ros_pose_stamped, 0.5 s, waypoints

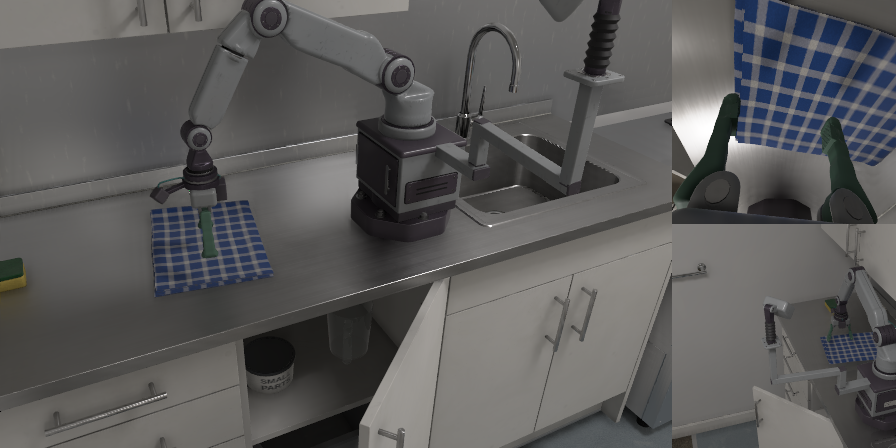R 461 11 979, 0 0 -100, -20 -98 0, 100. Camera 685 1048 1616, -38 -77 -51, -90 44 1
pose: {position: {x: 0.4605, y: 0.0111, z: 0.9792}, orientation: {x: -0.995, y: 0.098, z: -0.002, w: 0.001}}
gripper: {position: 0.1000}

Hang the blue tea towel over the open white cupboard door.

pose: {position: {x: 0.4560, y: 0.0082, z: 0.9274}, orientation: {x: -0.995, y: 0.098, z: -0.002, w: 0.001}}
